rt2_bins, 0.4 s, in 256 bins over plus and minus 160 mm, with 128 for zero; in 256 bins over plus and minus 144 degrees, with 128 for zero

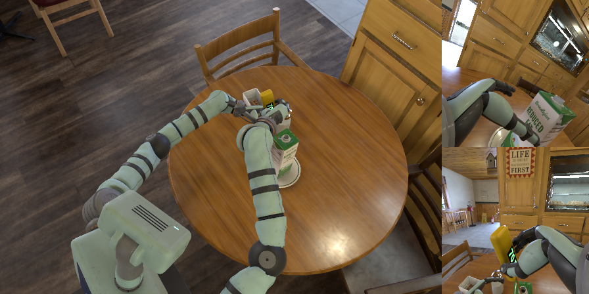R 669 195 434, 31 70 -65, 95 -22 22, 31, tips 13 14 104, 20 58 105, 6 58 105. L 742 262 196, 2 -97 -25, -100 -2 0, 81, tips 13 10 103, 18 -89 104, 4 -89 106. Camera 178 -302 1320, 28 44 -85, 84 -55 -1

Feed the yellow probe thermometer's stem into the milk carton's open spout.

0 172 110 130 136 134 120 204 128 128 128 128 128 128 128 128 128 128 128 128 128 128 128 0 128 128 128 128 128 128 128 128 128
